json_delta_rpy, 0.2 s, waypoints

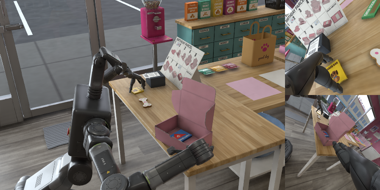R 466 -370 903, 6 16 -98, 34 92 18, 30, tips 55 104 74, 27 143 97, 5 153 102, -18 145 97, -40 123 85. L 347 650 781, 0 0 -100, -93 -38 0, 93, tips 15 9 124, 21 -98 127, 4 -102 125, -12 -103 122, -28 -99 105. Base. Camera 152 -1347 1738, 10 89 -45, 99 -14 -5

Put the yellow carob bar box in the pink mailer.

{"right": {"position": {"x": 0.0, "y": -0.1, "z": -0.1}, "index": {"index_x": 0.4, "index_y": -0.2, "index_z": 0.1}, "middle": {"middle_x": 0.1, "middle_y": 0.6, "middle_z": -0.7}, "ring": {"ring_x": -0.1, "ring_y": 0.1, "ring_z": -0.1}}, "left": {"position": {"x": -1.9, "y": -1.9, "z": -5.0}, "rotation": {"roll": 0.0, "pitch": 0.0, "yaw": 0.5}, "thumb": {"thumb_x": 0.0, "thumb_y": 0.0, "thumb_z": -0.4}, "index": {"index_x": 0.3, "index_y": -3.3, "index_z": -1.1}, "middle": {"middle_x": 0.0, "middle_y": -0.2, "middle_z": 0.0}, "ring": {"ring_x": 0.0, "ring_y": -0.4, "ring_z": -0.1}, "little": {"little_x": -0.6, "little_y": -2.4, "little_z": -1.6}}, "base": {"forward": 0.1, "left": 0.0, "turn_left": 0.0}}
